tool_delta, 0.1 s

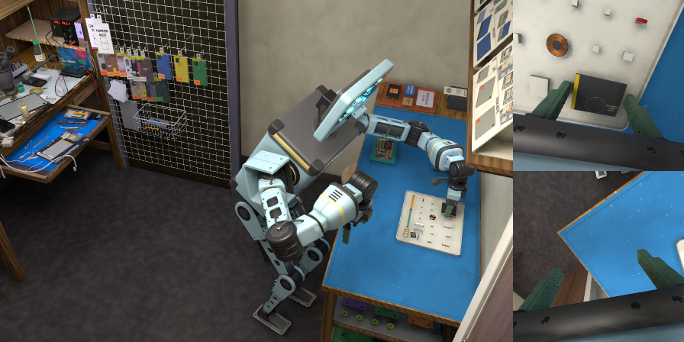R 338 1272 1188, 0 100 0, 61 0 79, 110. L 787 1451 1480, 0 100 1, 35 -1 94, 80. Base. Camera 2329, 0 65 76, 100 0 0

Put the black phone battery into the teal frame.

R500500500 L500501503500500500500 B500500500
